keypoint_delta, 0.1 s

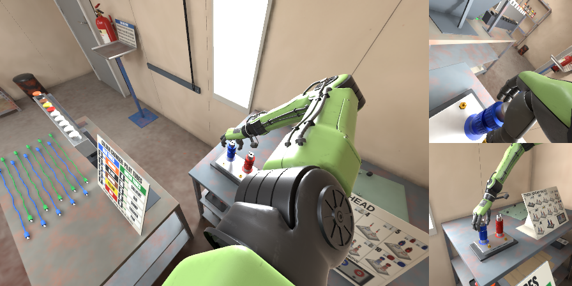R 88 657 529, 2 99 11, -93 -2 36, 61, tips 15 9 124, 24 84 125, 6 85 126, -10 40 66. Base. Head -52 50. Camera 1632, 0 77 64, 100 0 0

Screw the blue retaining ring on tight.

R500499498505500503496500503t501501500i500500500m500500500r500500500 B500500500
